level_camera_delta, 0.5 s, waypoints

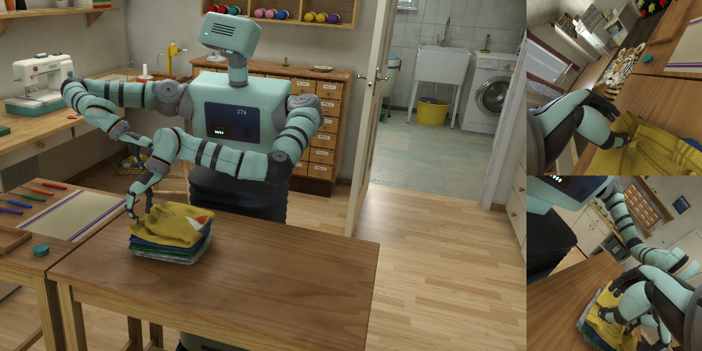R -302 513 1206, 24 97 -6, 95 -24 -22, 30, tips 13 18 104, 18 61 105, 3 60 105. L -293 579 1048, -1 100 -2, 60 2 80, 30, tips 13 -17 104, 18 -61 106, 3 -60 105. Base. Camera 689, 2 40 92, 100 -5 0

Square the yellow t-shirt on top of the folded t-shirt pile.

R537534461501500505501t500500500i500500500m500500500 L507487495506565490500t500500500i500500500m500500501 B500500500
